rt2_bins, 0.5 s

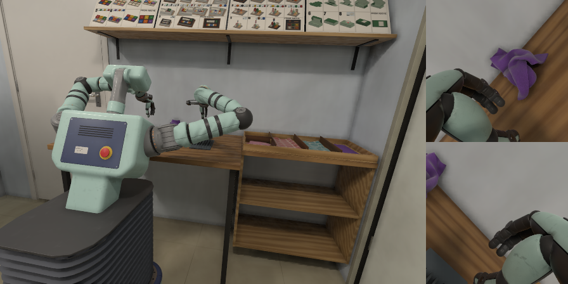R 573 -286 967, 31 1 -95, 95 5 31, 33, tips 13 16 104, 18 62 105, 3 62 105. L 539 27 963, 14 -1 -99, -99 4 -14, 33, tips 13 -17 104, 18 -62 105, 4 -62 105. Base. Camera -620 -523 1158, 95 14 -27, 16 -99 6

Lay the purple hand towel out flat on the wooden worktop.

0 128 128 128 128 128 128 150 128 128 128 128 128 128 128 128 128 128 128 128 128 128 128 150 128 128 128 128 128 128 128 128 128 139 158 128
